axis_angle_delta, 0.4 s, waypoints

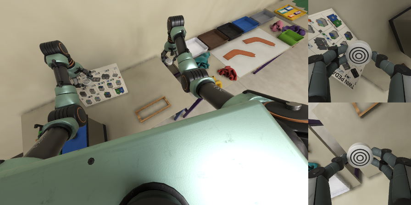R 644 -281 377, 0 0 -100, 26 97 0, 43, tips 0 -30 145, 12 30 146, -12 29 146. L 621 297 370, 0 0 -100, -82 57 0, 43, tips 0 30 145, 12 -30 146, -12 -30 146. Base. Camera 114 -16 924, 40 -11 -91, -27 -96 0

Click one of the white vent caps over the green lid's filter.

right position: 0.0 0.0 0.0; rotation: 0.01 -1.00 0.08 0.2; gripper: 2.8; thumb: 0.0 2.0 -0.5; index: 0.0 -1.7 -0.5; middle: 0.0 -1.7 -0.5
left position: 0.0 0.0 0.1; gripper: 2.8; thumb: 0.0 -2.2 -0.7; index: 0.0 1.7 -0.5; middle: 0.0 1.7 -0.5
base: -0.1 -2.5 14.1
